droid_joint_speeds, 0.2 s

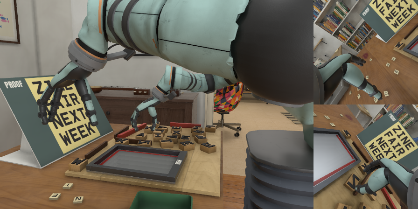R joints 68 40 -56 109 67 -100 94, 534 -53 87, -1 -1 -100, 98 20 -1, 44, tips 13 14 105, 18 69 106, 3 72 105. L joints 52 82 -27 111 93 -87 67, 544 343 207, -1 0 -100, -100 0 1, 81, tips 13 10 103, 18 -89 104, 3 -90 105. Torso joints 186. Base. Camera 261 720 313, 28 -94 -17, -96 -29 0

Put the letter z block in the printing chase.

[-0.10, -0.09, -0.06, -0.16, -0.27, 0.26, -0.21, 0.33, 0.000, 0.000, 0.000, 0.000, 0.000, 0.000, 0.000, 0.000, 0.000, 0.10, -0.03, 0.04, -0.39, 0.14, 0.01, -0.38, 0.00, 0.000, 0.000, 0.000, 0.000, 0.000, 0.000, 0.000, 0.000, 0.000, 0.000, 0.000, 0.000, 0.00]
